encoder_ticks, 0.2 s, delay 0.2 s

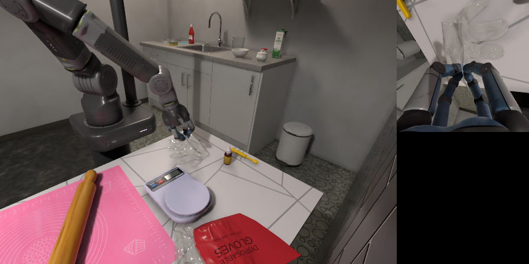R joints 59 37 86 141 140 -31 27, 309 188 66, 4 35 -94, -87 -45 -20, 5, tips 0 -11 145, 10 1 144, 1 10 145, -8 -1 144. Camera 830 -249 482, -61 61 -51, 69 72 2
2722,2470,3023,3657,3641,1701,2355,5,0,-11,145,10,1,144,1,10,145,-8,-1,144

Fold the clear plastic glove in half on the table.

2658,2539,2994,3594,3597,1634,2240,0,0,-8,143,5,0,142,0,4,141,-4,0,142
